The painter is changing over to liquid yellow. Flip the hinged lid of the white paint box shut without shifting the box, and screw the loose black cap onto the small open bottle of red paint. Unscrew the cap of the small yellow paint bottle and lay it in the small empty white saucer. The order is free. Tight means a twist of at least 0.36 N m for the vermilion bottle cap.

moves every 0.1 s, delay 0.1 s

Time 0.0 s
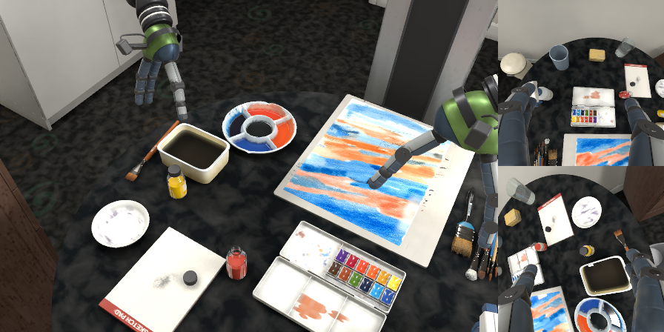C549 R455654427495588453435533569126t500425646i512574647m488574647e525594496 L556621339467584458418496557126t500575645i512426647m488426647e629594426

R501499501 L501499501
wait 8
R501499500500499501500t500501500i500499500m500499500 L501500500499501500500t500499500i500501500m500501500
R501497499499493507500t500509500i500491500m500491500 L499501500496508497500t500491500i500509500m500509500
R502495499498486514500t500512500i500488500m500488500 L496502500492517493500t500488500i500512500m500512500
R503493498497480521500t500511500i500489500m500489500 L493503500487525489500t500489500i500511500m500511500
R503491497497476525500t500510499i500490499m500490499 L492505500484530486500t500489500i500511500m500511500
R503490496498473528500t500511500i500489500m500489500 L491505500483533484500t500489500i500511500m500511500
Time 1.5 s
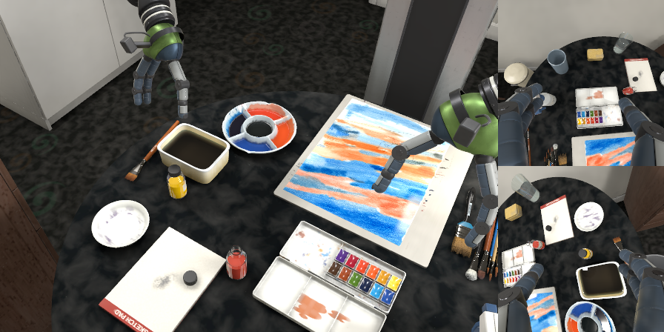C549 R455653426490587451424525560109t500436646i512562647m488562647e525594496 L555622338465583456427506569110t500564646i512437647m488437647e628594425

R503489497499472529500t500511500i500489500m500489500 L491505500483534483500t500489500i500511500m500511500
R503490497500472529500t500512500i500488500m500488500 L491504500483535483500t500489500i500511500m500511500
R503490497502473530500t500511500i500489500m500489500 L491505500482534483500t500489500i500511500m500511500
R503489496503473530500t500511500i500489500m500489500 L491505500482534482500t500489500i500511500m500511500
R503489496505473530500t500511500i500488500m500488500 L490505500482534481500t500489500i500512500m500512500
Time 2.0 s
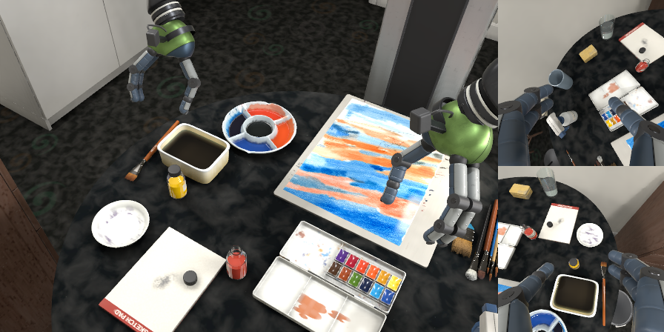C549 R455649424477579444404490526077t500452646i512546647m488546647e529595497 L551624338462580453471538588078t500548646i512453647m488453647e623592420

R503489496507473530500t500512500i500488500m500488500 L490504500483534481500t500489500i500512500m500512500
R503488496508473530500t500504499i500497499m500497499 L490504499483533481500t500488500i500512500m500512500
R503488496510473529500t500517496i500487498m500487498 L491505499484533480500t500488500i500512500m500512500
R503488496512473528500t500503500i500498500m500498500 L491505499484533479500t500494500i500504500m500504500
R503488495514473527500t500517496i500487498m500487498 L490504500484534479500t500489497i500509498m500509498
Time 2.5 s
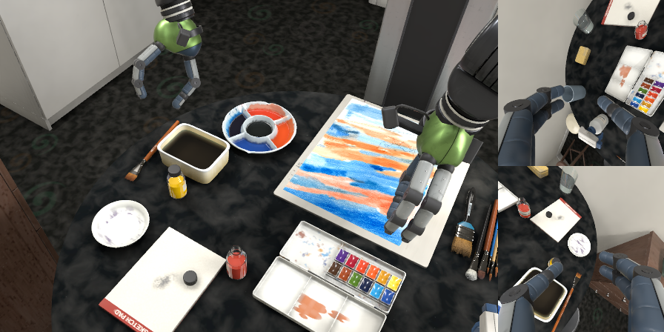C549 R456645422466573440415450487051t500466645i512534646m488534646e534596498 L546627337460578452524560576045t500532646i512469647m488469647e617590417

R503487495516473526500t500496502i500502501m500502501 L490504500485534479500t500496500i500504500m500504500
R502487495518473525500 L490504500485534479500t500489497i500508498m500508498
R502486495519473523500i500505501m500505501 L490504500486533479500t500478492i500517495m500517495
R502487494521472521500 L491505499487534479500t500496499i500503499m500503499
R502486494522472518500 L491504499488534478500t500507503i500497502m500497502
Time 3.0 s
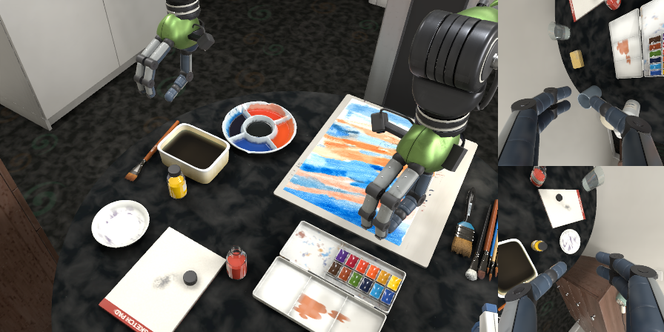C549 R456640420463573443450433446044t500469646i512530647m488530647e535596496 L542629337460579454571559539020t500517643i512480645m488480645e612588417

R502487494523471516500 L490504499488534478500
R502487495524470513500 L490504499489535478500
R501487495525470511500 L490505500490535478500
R501487495525469508500 L491504499491535479500t500501500i500499500m500499500
R501487494525469506500 L491504499493536479500
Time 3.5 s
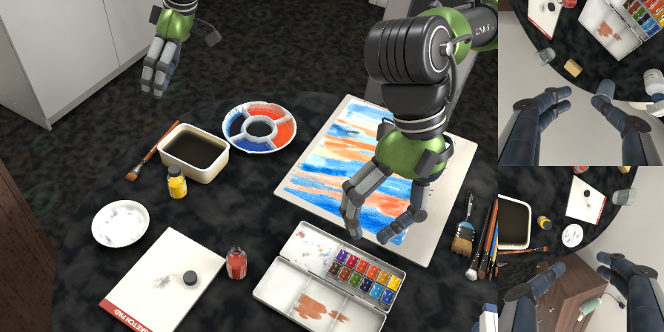C549 R456635418468583454494449414046t500468646i512531647m488531647e532595490 L538631336463584460593536490029t500524646i512478647m488478647e607587417

R501487494525468504500 L491504499494536479500
R502488494525468501500 L491504499495537479500
R502487494524467499500 L490504499496537480500
R501488495523467497500 L490504498497537481500
R501488495522467495500 L491504499498538482500
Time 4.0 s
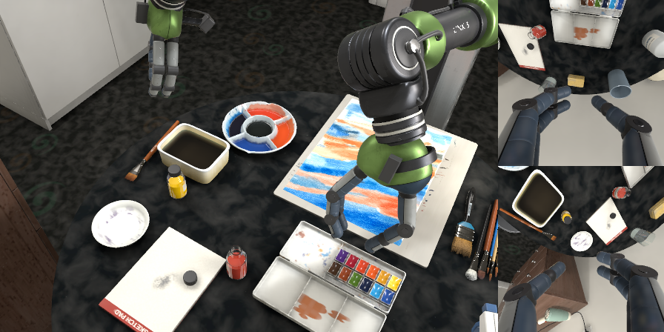C549 R457631416481595473537482409046t500468646i512531647m488531647e527592481 L533633336471591470581506441029t500524646i512477647m488477647e604585417

R501489495520469494500 L491503499499538482500
R501490496517472493500 L491504499501539483500
R501492497513477493500 L491504498502539484500
R501494498510482494500 L491504498503539485500
R501496498506489497500 L491503498504539486500
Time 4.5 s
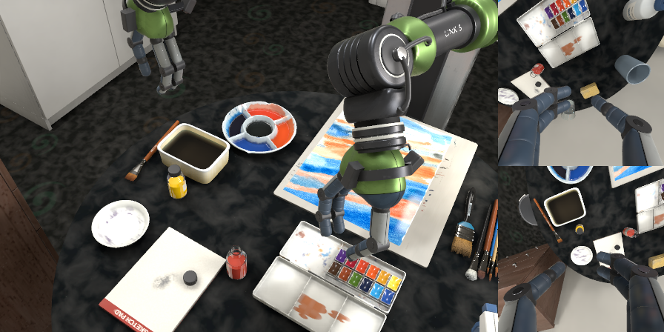C549 R457627414497600495571499430046t500468646i512531647m488531647e522588473 L529635335482597483538491408029t500524646i512477647m488477647e601584415

L491503498506539487500
R501498500501498500500 L491503498507540488500
L491503498508539489500
R501499501 L491503498509537490500
L492503498509533492500
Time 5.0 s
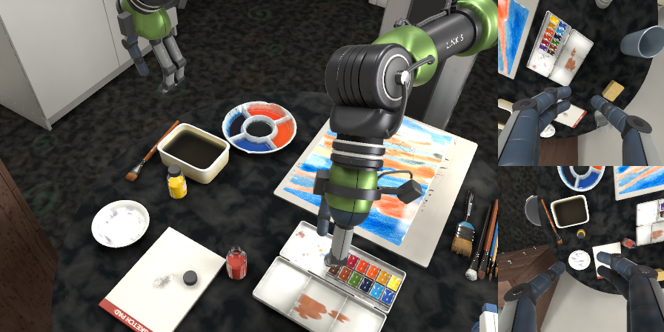C549 R457626414500600500578500437046t500468646i512531647m488531647e521587471 L525637335495600498482497402030t500524646i512477647m488477647e597580410

L494502498508528494500
L496501499506522496500
L498500500504514498500
hold
hold
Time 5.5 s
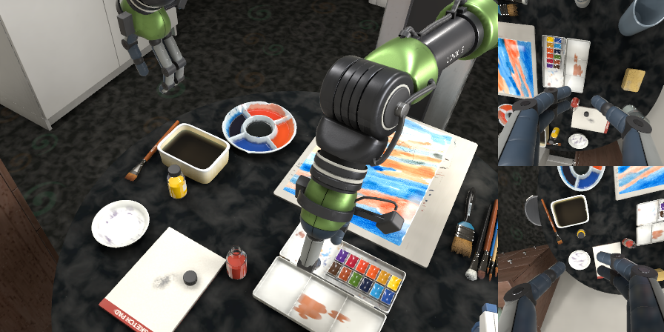C549 R457626414500600500578500437046t500468646i512531647m488531647e522587471 L522639334506600508448510415030t500524646i512477647m488477647e593574403

hold
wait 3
R502498501
L502499501
hold
hold
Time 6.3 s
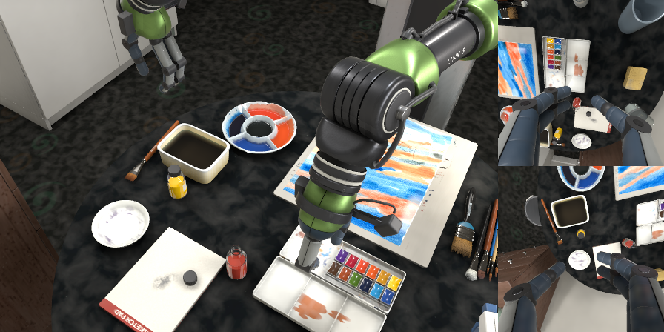C549 R457626414500600500578500437046t500468646i512531647m488531647e522587471 L522639334506599509446510417030t500524646i512477647m488477647e593573403

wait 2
R501502501 L501501501
R501507501e498506498 L501506501e499505498
R501513501e498513498 L501512501e499513498
R501520501e498521498 L502520501e499521498
R501525500e499525498 L502526501e499524498
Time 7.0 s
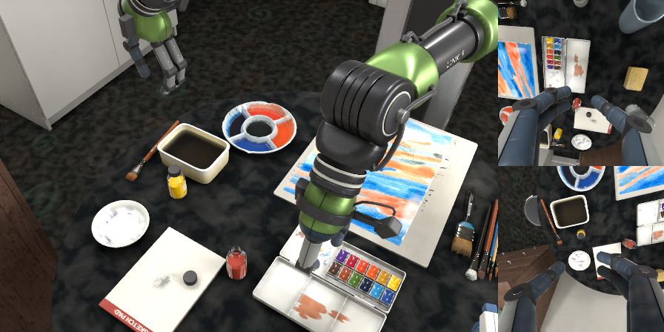C549 R457628414500600500578500437046t500468646i512531647m488531647e522589471 L523641334506599508446510417030t500524646i512477647m488477647e593575403

R501531500e499526499 L501531501e498525498
R501532500e499527499 L501532501e498525497
R501531501e499527499 L501531501e498525497
R501527501e499527499 L501527501e498525498
R501526501e499526498 L501526501e498525498
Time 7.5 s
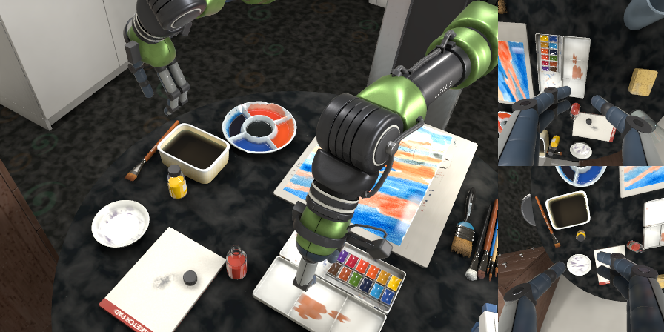C549 R457640414500600500578500437046t500468646i512531647m488531647e522600472 L523653335506599509446510417030t500524646i512477647m488477647e593586403

R501526501e499526498 L501526501e498525498
R501526501e499526498 L501526501e498525498
R501527501e499526498 L501527501e498525498
R501526500e499526498 L501526500e498525498
R501527500e499526498 L501526500e498525498
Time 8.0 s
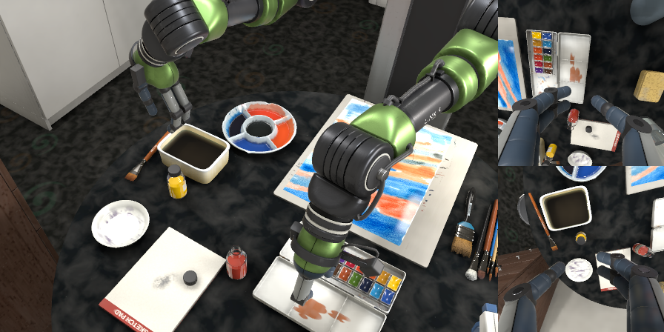C549 R457651414500600500578500437046t500468646i512531647m488531647e522611472 L523664335506599509446510417030t500524646i512477647m488477647e593597403

R501525500e499526498 L501525500e499525498
R502525501e499526498 L502525501e499525498
R501525501e499526498 L502526501e499525498
R501526501e499526498 L502526501e499525498
R501527501e499526498 L501526501e498525498
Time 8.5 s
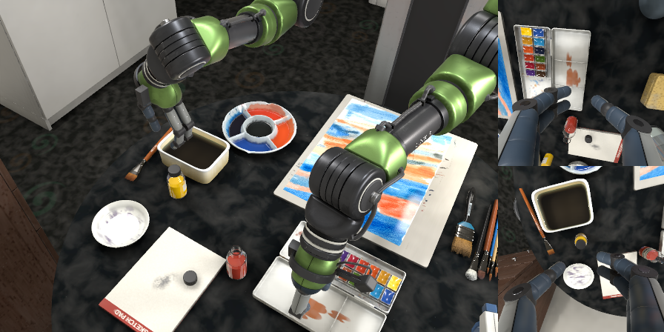C549 R457662414500600500578500437046t500468646i512531647m488531647e522622472 L523675334506599509446510417030t500524646i512477647m488477647e593608403

R501526501e499526498 L501526501e498525498
R501526501e499526498 L501526501e498525498
R501525501e499526498 L501526501e498525498
R501524500e498526498 L501524501e498525498
R501521500e498526497 L501521501e499525498
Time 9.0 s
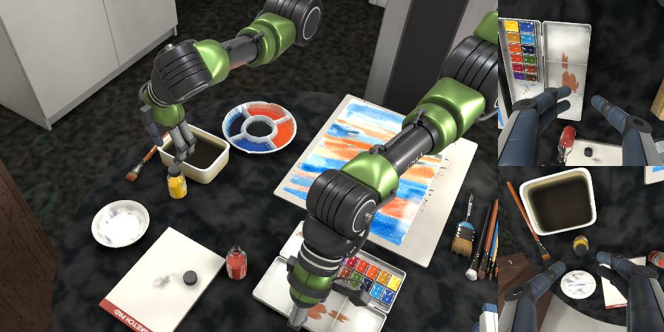C549 R457673414500600500578500437046t500468646i512531647m488531647e522633472 L523686335506599509446510417030t500524646i512477647m488477647e593619403

R501515500e498521497 L501515501e499521498
R501509501e498513498 L501509501e499513498
hold
R501501501
hold
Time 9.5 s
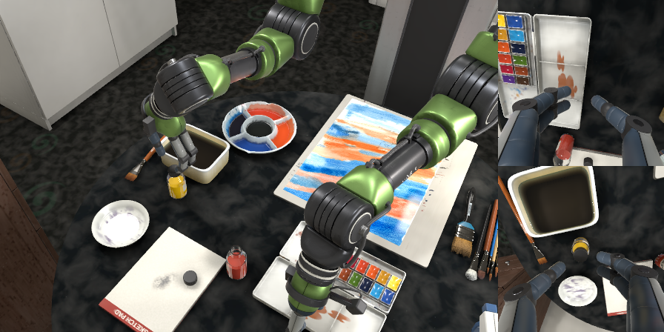C549 R457679414500600500578500437046t500468646i512531647m488531647e522641471 L523692335506599509446510417030t500524646i512477647m488477647e593627403

hold
L502511499
L502522498
L502529498
L502530499
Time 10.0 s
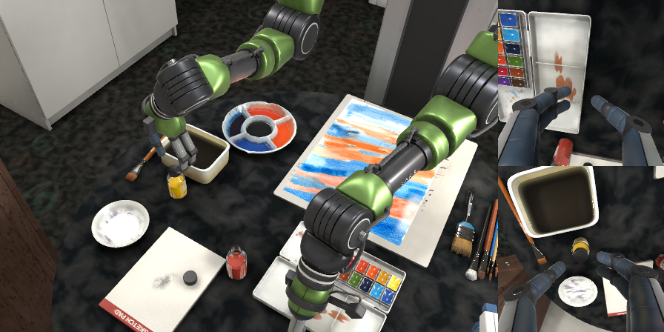C549 R457680414500600500578500437046t500468646i512531647m488531647e522641471 L523696334506599509446511417030t500524646i512477647m488477647e593627403

L502525500
L502519500
L501511500
L501506501
hold
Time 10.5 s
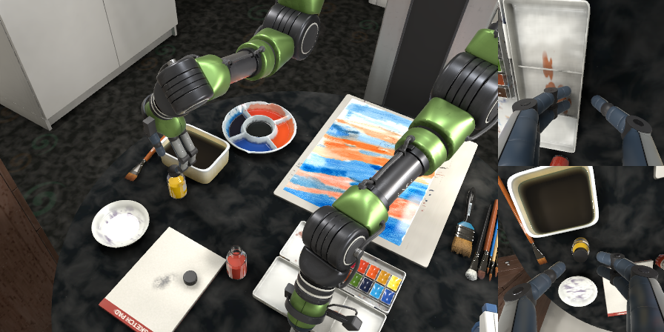C549 R457680414500600500578500437046t500468646i512531647m488531647e522641471 L523705334506599509446510417030t500524646i512477647m488477647e591624400

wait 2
Lt500496500i500505500m500505500
L501500501501500500500t500495500
Lt500495500i500505500m500505500
L502500501t500495500i500505500m500505500
Lt500495500i500505500m500505500
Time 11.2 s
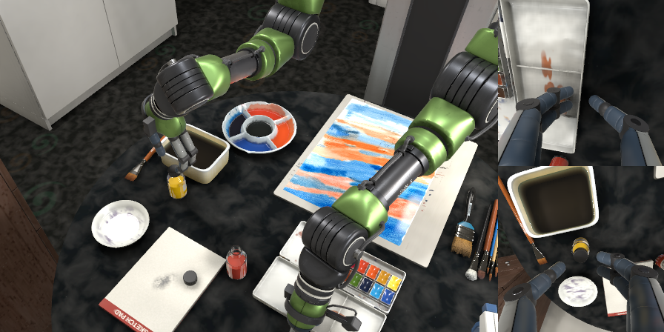C549 R457680414500600500578500437046t500468646i512531647m488531647e522641471 L523705334506599509446511417021t500520645i512481647m488481647e591624400

Lt500495500i500505500m500505500
Lt500495500i500506500m500506500
L501499501t500495500i500505500m500505500
Lt500495500i500506500m500506500
Lt500495500i500506500m500506500
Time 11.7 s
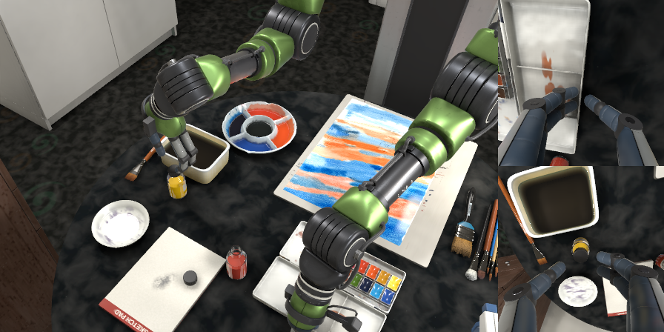C549 R457680414500600500578500437046t500468646i512531647m488531647e522641471 L523706334506599509446511417007t500513645i512489647m488489647e591624400

Lt500495500i500506500m500506500
Lt500495500i500501499m500501499
L501499500499500501500t500498499i500503498m500503498
L501495501495500503500t500497498i500504498m500504498
L502491502491500505500i500505498m500505498
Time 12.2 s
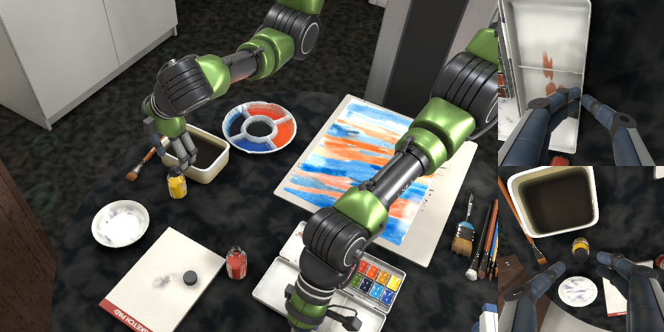C549 R457680414500600500578500437046t500468646i512531647m488531647e522641471 L523705334506599509446511417000t500508646i512491647m488491647e591624400

L502486503487500508500t500496498i500506498m500506498
L503483504485500509500
L504482505484500510500
L504482506483500511500
L505483507483500511500
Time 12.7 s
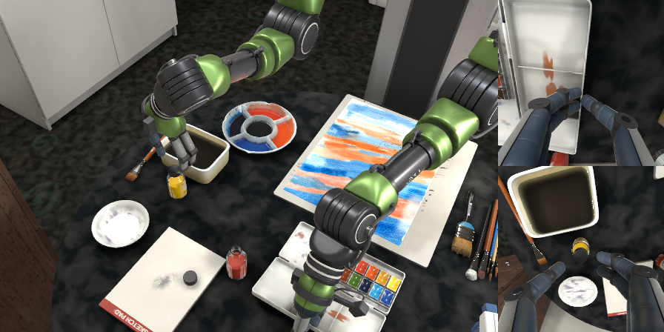C549 R457680414500600500578500437046t500468646i512531647m488531647e522641471 L523701334495600493446491416000t500508645i512493647m488493647e600635410

L505483508483500511500
L506484509483500511500
L507484509483500511500
L507485510482500511500
L507485511482500511500
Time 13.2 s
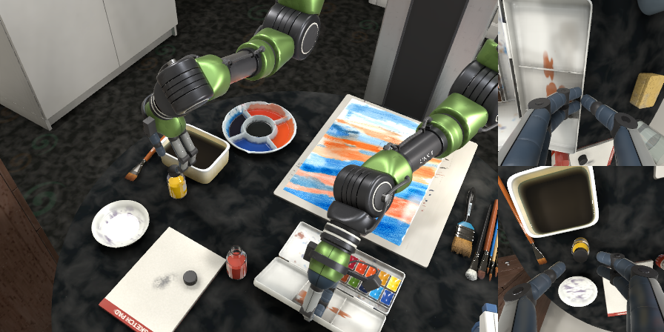C549 R457680414500600500578500437046t500468646i512531647m488531647e522641471 L525694336480593470449464422000t500508645i512493647m488493647e612644422

L508486512483500511500
L508487512484500510500
L507489511485500509500
L506491510486500508500
L506492509488500508500
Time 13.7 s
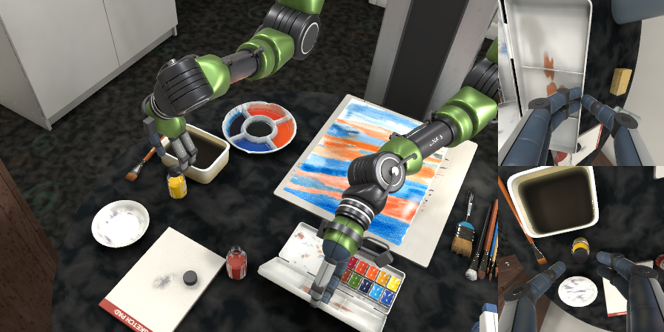C549 R457680414500600500578500437046t500468646i512531647m488531647e522641471 L528688340467580449457440433000t500508645i512493647m488493647e622648432

L506493509489500507500
L506494509489500507500
L506494509489500507500
L506495510489501507500
L506495510489501507500
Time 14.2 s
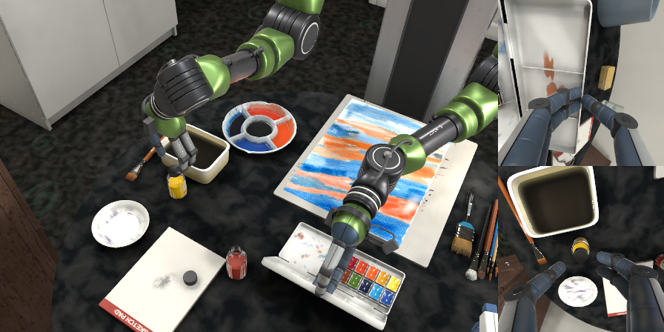C549 R457680414500600500578500437046t500468646i512531647m488531647e522641471 L530685343460567437464426444000t500508645i512493647m488493647e629649438

L507495511488500507500
L507495512488500508500i500503499m500503499
L508495514488500508500
L509495515488501508500
L510496517489501507500
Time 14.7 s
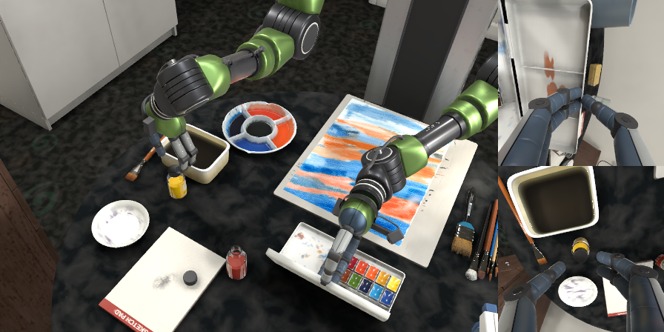C549 R457680414500600500578500437046t500468646i512531647m488531647e522641471 L532683347454552428472414457000t500509645i512493647m488493647e633650441

L511496518491501506500
L512497518494500504500
L512498519
L512499519
L512500519499500501500
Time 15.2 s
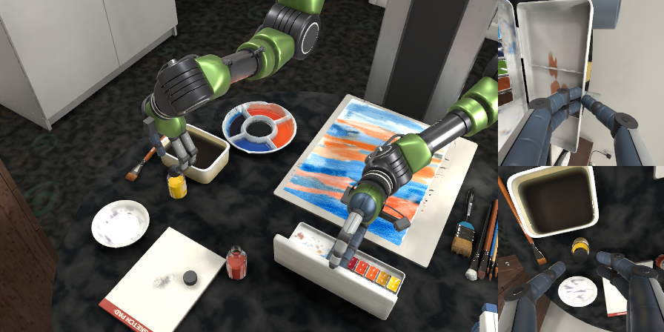C549 R458680414500600500578500437046t500468646i512531647m488531647e521640471 L536681354450539423479408467000t500509645i512493647m488493647e639650445

L513502519
L513503519
L512505519
L512506518
L509505513
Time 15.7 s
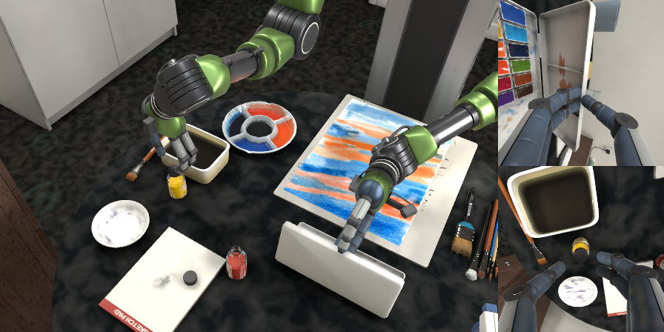C549 R457680414500600500578500437046t500468646i512531647m488531647e521640471 L541682361449538423480407468000t500509645i512492647m488492647e646650448

hold
hold
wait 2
Lt500497499i500503499m500503499
Lt500499500i500500501m500501500
Lt500502500i500498500m500498500
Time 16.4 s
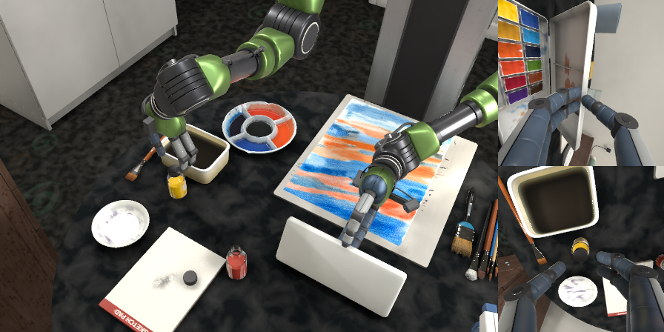C549 R457680414500600500578500437046t500468646i512531647m488531647e521640471 L543683365449538423480407468000t500509645i512492647m488492647e648650449

Lt500503500i500497500m500497500
Lt500504499i500496499m500495499
L500500500499500500500t500508500i500491500m500491500
Lt500511500i500490500m500490500
Lt500508500i500493499m500493499
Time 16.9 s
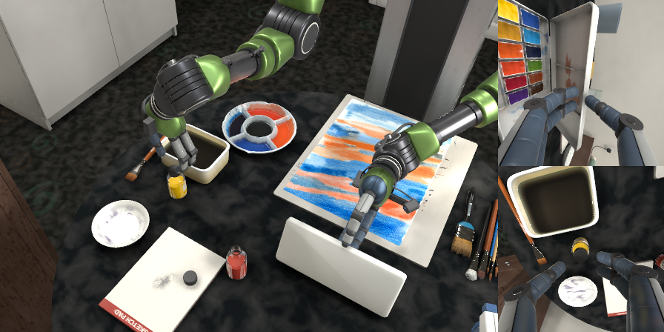C549 R457680414500600500578500437046t500468646i512531647m488531647e521640471 L543683365449538423479407468013t500516645i512486647m488486647e648650449

Lt500503500m500497499
hold
L502501503502500499500
L505505507506500496500t500499500
L508510511511500494500
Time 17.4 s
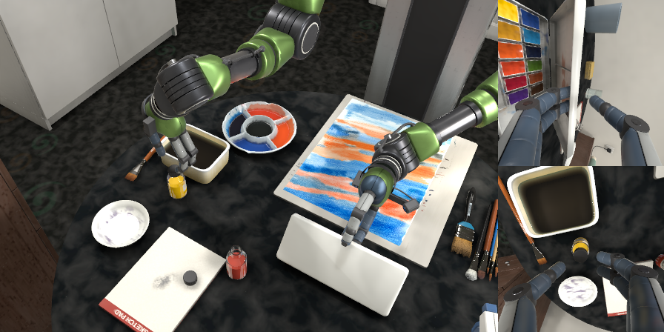C549 R457680414500600500578500437046t500468646i512531647m488531647e521640471 L543683365450539423479408468023t500521645i512481646m488481646e648650449

L510515514514499492500
L510518515515500491500
L509522516516500490500
L508523515515501490500
L508524514514501491500
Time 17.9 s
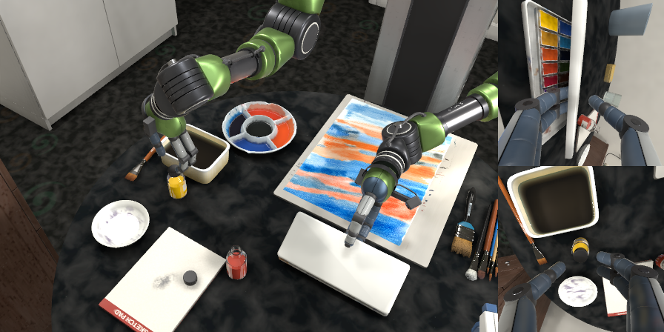C549 R458680414500600500578500437046t500468646i512531647m488531647e521640471 L547691370456559432469419451022t500520645i512481646m488481646e653649451

L508522514512500492500
L510518516508500495500
L511512517505500497500
L511507516
L509498513
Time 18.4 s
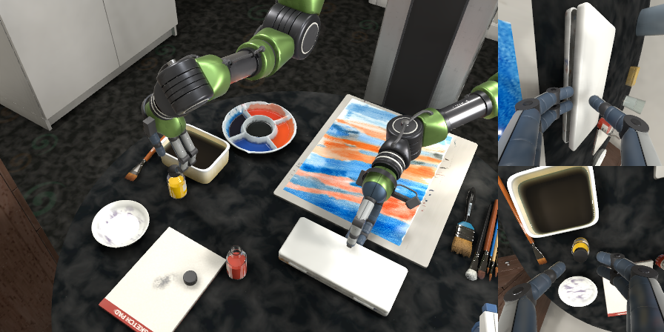C549 R457680414500600500578500437046t500468646i512531647m488531647e521640471 L551699376461570441462429441022t500520645i512481646m488481646e656649452

L507486510
L506475509
L505467509
L505471508
L503481505
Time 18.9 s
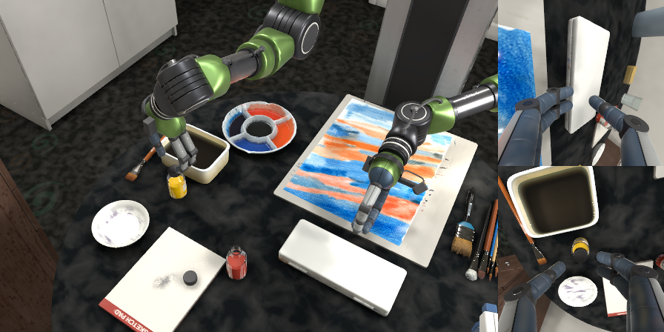C549 R457680414500600500578500437046t500468646i512531647m488531647e521640471 L554692380461571441461430440022t500520645i512481646m488481646e661647453

hold
hold
hold
hold
L495497495503497509500t500509500i500491500m500491500
L489496489506494518500t500517500i500483500m500483500
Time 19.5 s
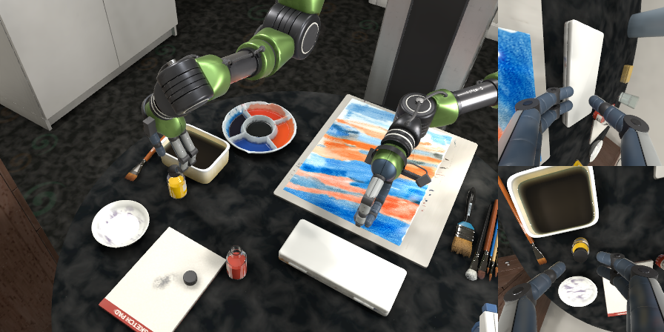C549 R457680414500600500578500437046t500468646i512531647m488531647e521640471 L554689381461571441462429440022t500520645i512481646m488481646e663647453

L482494483511491527500t500522500i500477500m500477500
L477493479514490532500t500517500
L475492477517489535500i500490500
R501500501 L474492476519490535500
R501504502 L475492476521491535500
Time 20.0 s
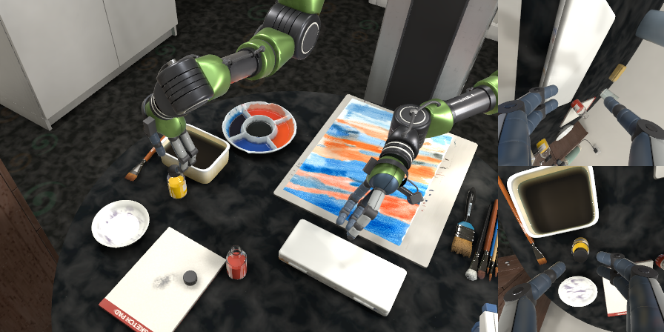C549 R457680414500600500578500437046t500468646i512531647m488531647e521640471 L545686374442562447498434425068t500543646i512458647m488458646e656648452

R501509503 L474491475523492534500
R500515504 L475492475524493533500
R500518504 L475492476525494532500
R500519504 L477493478524495529500
R501518503 L479493480523497526500
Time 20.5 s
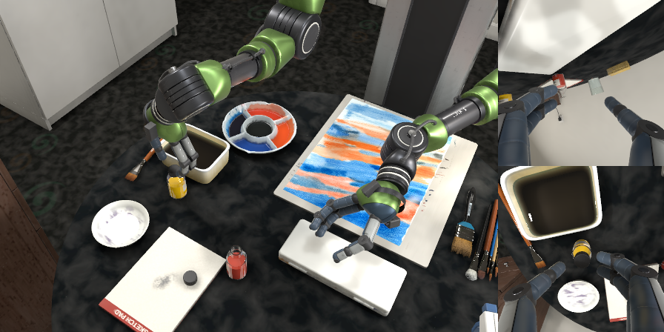C549 R457685415500600500578500437046t500468646i512531647m488531647e522641472 L534683364421546458530469410069t500544645i512458647m488457646e646650449

R501514502 L483494484519498520500
R501511501 L488495488515499515500
L492496493509500509500
hold
L499499499
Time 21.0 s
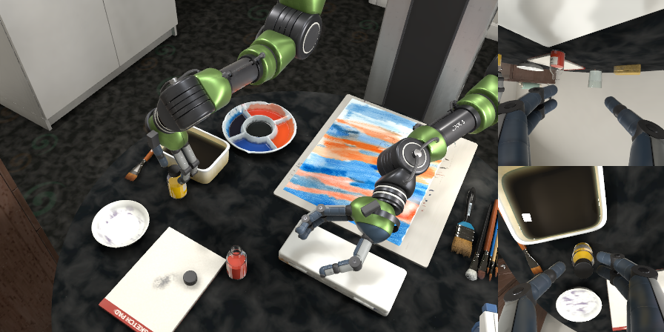C549 R457690415500600500578500437046t500468646i512531647m488531647e523642473 L527681359412534466536499407069t500544645i512458647m488457646e639650445

hold
hold
Rt500505500i500496500m500496500
Ri500495500m500495500
Rt500506500
Rt500506500i500495500m500495500
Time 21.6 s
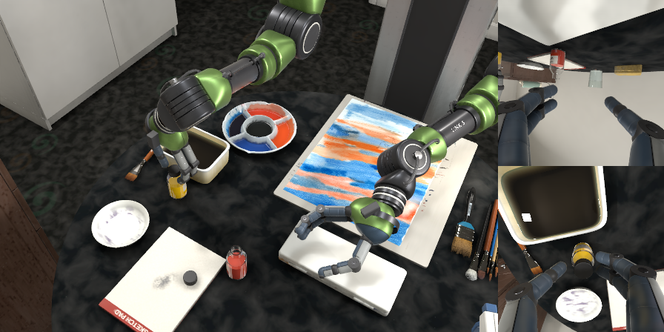C549 R457690415500600500578500437040t500471646i512529647m488529647e523642473 L527681358412534466536500407069t500544645i512458647m488457646e639650445

Rt500506500i500495500m500495500
Rt500506500i500495500m500495500
Rt500506500i500495500m500495500
Rt500506500i500495500m500495500
Rt500506500i500495500m500495500
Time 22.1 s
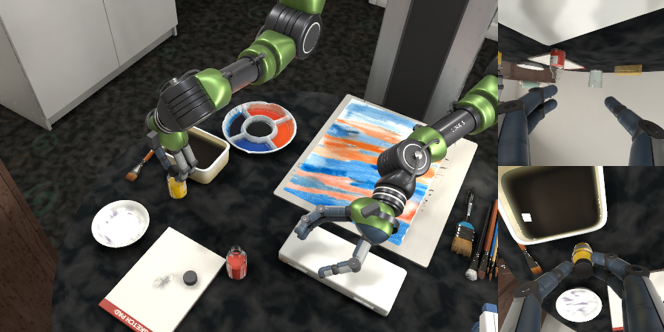C549 R457690415500600500578500437025t500480646i512522646m488522647e523642473 L527681358412534466536500407069t500544645i512458647m488457646e639650445

Rt500501500i500495500m500500499
Ri500495500m500500499
Rt500503499i500499500m500498500
Rt500509497i500497499m500493499
Rt500514495i500494497m500490498
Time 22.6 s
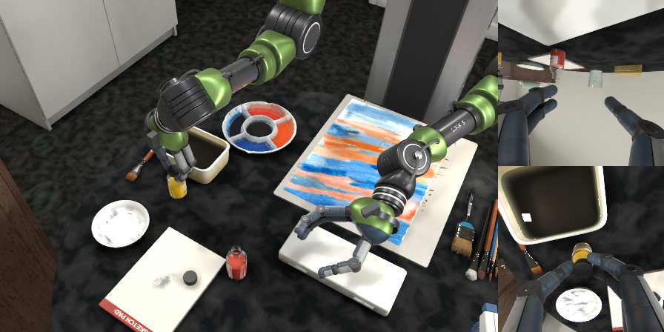C549 R457690415500600500578500437020t500482646i512517647m488521646e523642473 L527681358412534466536500407069t500544645i512458647m488457646e639650445

Ri500492497m500490497
Rm500489497
hold
R501494500i500492497
R501484499m500488496
